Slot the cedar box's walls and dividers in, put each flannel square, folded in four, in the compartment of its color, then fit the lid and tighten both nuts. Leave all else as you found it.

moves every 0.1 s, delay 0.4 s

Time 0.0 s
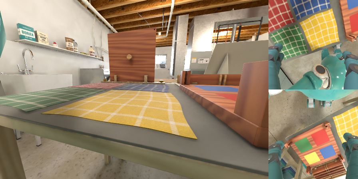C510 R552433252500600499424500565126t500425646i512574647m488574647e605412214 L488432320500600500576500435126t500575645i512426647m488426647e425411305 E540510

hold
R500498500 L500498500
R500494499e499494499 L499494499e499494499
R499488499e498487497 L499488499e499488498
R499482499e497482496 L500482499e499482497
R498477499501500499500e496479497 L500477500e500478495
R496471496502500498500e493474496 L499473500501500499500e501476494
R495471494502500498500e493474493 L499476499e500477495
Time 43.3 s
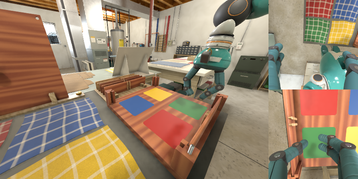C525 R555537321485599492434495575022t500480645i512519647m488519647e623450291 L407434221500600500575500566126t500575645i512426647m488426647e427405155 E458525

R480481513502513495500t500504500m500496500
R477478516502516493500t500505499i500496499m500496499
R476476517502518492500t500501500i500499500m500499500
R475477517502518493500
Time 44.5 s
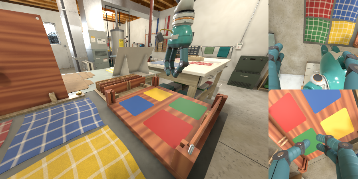C525 R535522335499600500489500599012t500485646i512514646m488514646e603445313 L407434221500600500575500566126t500575645i512426647m488426647e427405156 E458525

R486501510500519500500e485495508
R486500510501519500500
R486499510501519500500
R486501509500519500500
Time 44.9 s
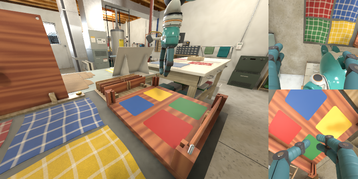C525 R528522340500600499518501598012t500485646i512514646m488514646e597444317 L407434221500600500575500566126t500575645i512426647m488426647e427405156 E458525

R485500510500520501500
R486500510500519500500
R486499510500519500500
R485499510501519500500e484496506
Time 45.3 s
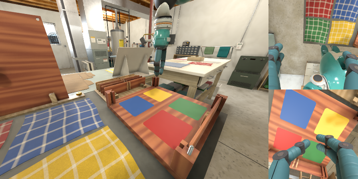C525 R522523344500600500546500589012t500485646i512514646m488514646e590444321 L407435222500600500575500566126t500575645i512426647m488426647e427405156 E458525

R485500510501519500500
R486500510500519500500
R486498511500519501500
R486501510500519500500
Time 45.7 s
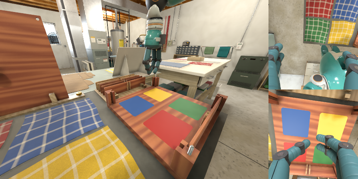C525 R516523349499600500570500571012t500485646i512514646m488514646e583443324 L407434221500600500575500566126t500575645i512426647m488426647e427405155 E458525

R486501510500519500500
R486501510500519500500
R487502510500519500500 L500500500
R487503511501519500500
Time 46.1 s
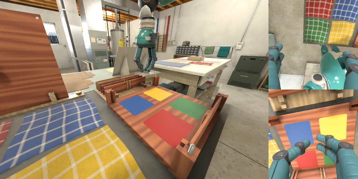C525 R509522353499600500588500548012t500485646i512514646m488514646e576442327 L407433221500600500575500566126t500575645i512426647m488426647e427405156 E458525

R486505512501520500500e481500503
R486506511500520500500
R486505510500519500500
R488507510500519500500
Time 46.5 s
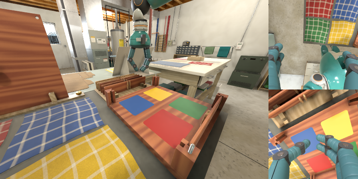C525 R503523358500600500598500521012t500485646i512514646m488514646e569443329 L407433221500600500575500566126t500575645i512426647m488426647e427405156 E458525

R487505511500519500500
R487505511500519500500
R488505511501519500500
R488506511501519500500
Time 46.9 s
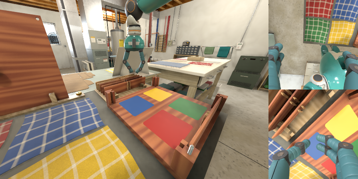C525 R497526363500600500600500490012t500485646i512514646m488514646e560445330 L407434221500600500575500566126t500575645i512426647m488426647e427405156 E458525

R487506511500519500500
R487506511500519500500
R487506511501519500500
R488508511501519500500
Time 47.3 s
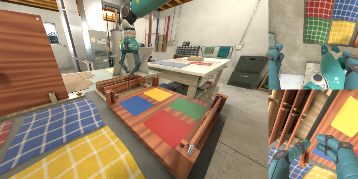C525 R492528368500600501592500462012t500485646i512514646m488514646e553447331 L407434221500600500575500566126t500575645i512426647m488426647e427405155 E458525

R489512511500517501500
R489516510500514501500e481511500
R492517509500511500500
R493515507501509500500
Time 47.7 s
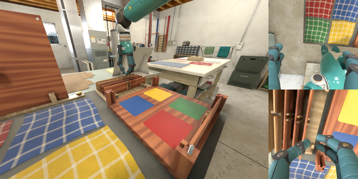C525 R486531373501600501577500437012t500485646i512514646m488514646e544451331 L407434221500600500575500566126t500575645i512426647m488426647e427405155 E458525

R496508503501505500500
hold
R501500500
hold
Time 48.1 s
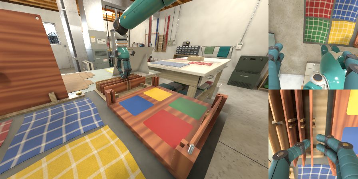C525 R482538377500600501564500424012t500485646i512514646m488514646e537456331 L407434221500600500575500566126t500575645i512426647m488426647e427405156 E458525

hold
R500502500
R500504500
R500506500
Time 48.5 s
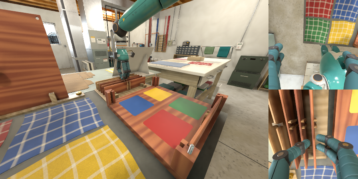C525 R482538377500600501564500423012t500485646i512514646m488514646e537456331 L407434221500600500575500566126t500575645i512426647m488426647e427405156 E458525

R500506501
R500505501
R500505500
R500505499
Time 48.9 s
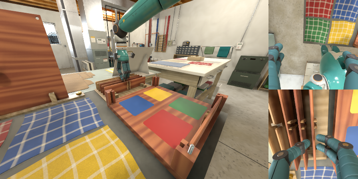C525 R482540377500600501564500423012t500485646i512514646m488514646e536457331 L407434221500600500575500566126t500575645i512426647m488426647e427405156 E458525

R500506500
R500506500
R500505500
R500505500
